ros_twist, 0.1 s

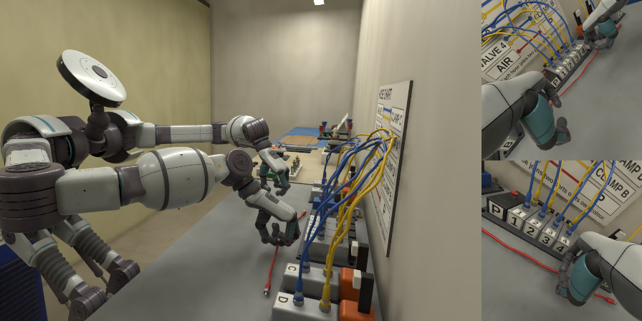R 896 -148 22, 5 0 -100, 100 -4 5, 0, tips 25 47 134, 29 66 136, 9 54 81. L 818 136 71, 0 0 -100, -90 43 0, 13, tips 24 -35 133, 26 -81 135, 8 -54 93. Base. Camera 1027 -892 433, -30 93 -22, 95 32 1

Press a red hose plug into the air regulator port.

right_twist: {linear: {x: -0.042, y: 0.001, z: 0.163}, angular: {x: -0.02, y: 0.02, z: 0.04}}
right_gripper: {position: 0.000}
right_thumb: {thumb_x: 0.000, thumb_y: 0.000, thumb_z: 0.000}
right_index: {index_x: 0.000, index_y: 0.000, index_z: 0.000}
right_middle: {middle_x: 0.000, middle_y: 0.000, middle_z: 0.000}
left_twist: {linear: {x: -0.003, y: -0.014, z: 0.001}, angular: {x: 0.00, y: 0.00, z: 0.00}}
left_gripper: {position: 0.013}
left_thumb: {thumb_x: 0.000, thumb_y: 0.000, thumb_z: 0.000}
left_index: {index_x: 0.000, index_y: 0.000, index_z: 0.000}
left_middle: {middle_x: 0.000, middle_y: 0.000, middle_z: 0.000}
cmd_vel: {linear: {x: 0.000, y: 0.000}, angular: {z: 0.00}}
